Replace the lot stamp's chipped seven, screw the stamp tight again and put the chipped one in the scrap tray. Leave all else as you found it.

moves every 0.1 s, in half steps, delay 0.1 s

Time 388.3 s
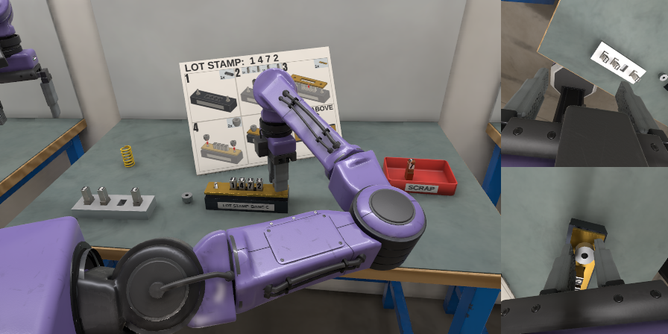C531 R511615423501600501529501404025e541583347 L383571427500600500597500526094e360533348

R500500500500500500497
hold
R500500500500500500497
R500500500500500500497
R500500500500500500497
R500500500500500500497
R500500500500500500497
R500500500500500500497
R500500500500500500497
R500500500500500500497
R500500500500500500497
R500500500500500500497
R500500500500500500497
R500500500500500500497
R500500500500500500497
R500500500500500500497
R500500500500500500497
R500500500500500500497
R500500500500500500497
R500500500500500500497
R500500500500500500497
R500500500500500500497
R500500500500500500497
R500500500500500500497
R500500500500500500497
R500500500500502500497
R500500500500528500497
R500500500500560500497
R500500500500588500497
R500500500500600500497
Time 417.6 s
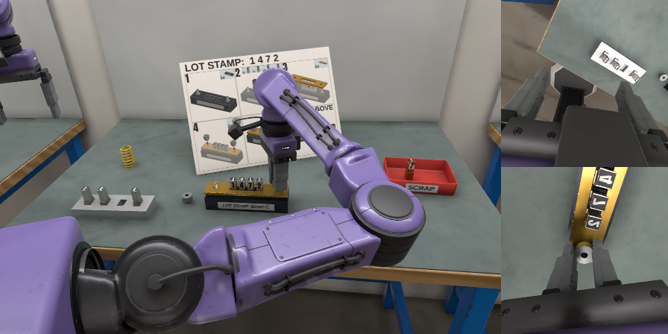C531 R510616423499600499472501596024e541581348 L382571427500600500597500526094e360533348

R500500500500500500497
R500500500500500500497
R500500500500500500497
R500500500500500500497
R500500500500500500497
R500500500500500500497
R500500500500500500497
R500500500500500500497
R500500500500500500497
R500500500500500500497
R500500500500500500497
hold
hold
hold
hold
R500500500500500500514
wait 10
R500500500500490500500
R500500500500466500500
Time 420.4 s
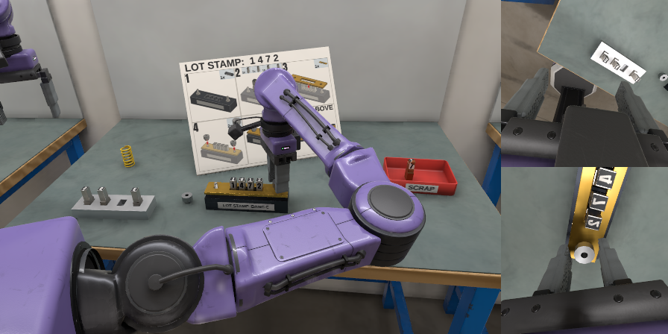C531 R510616423499600499472501596038e541581348 L383571427500600500597500526094e360533348

R500500500500442500500
R499498498500426500500
R499498498501420502500
R499498498501418502500
R500500500501418502500
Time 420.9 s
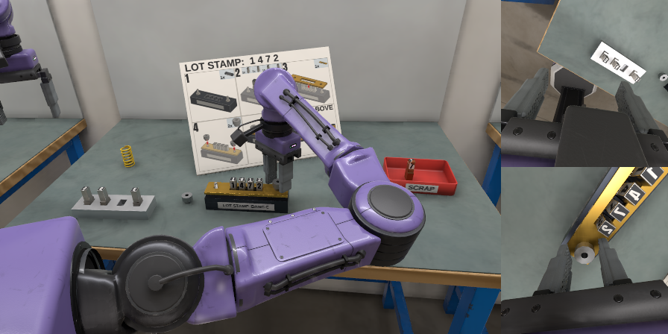C531 R510616422499600499435500576038e541581348 L383571427500600500597500526094e360533348

R500500500500418500500
R500500500500418500500
R500500500500418500500
R500500500500418500500
R500500500500418500500
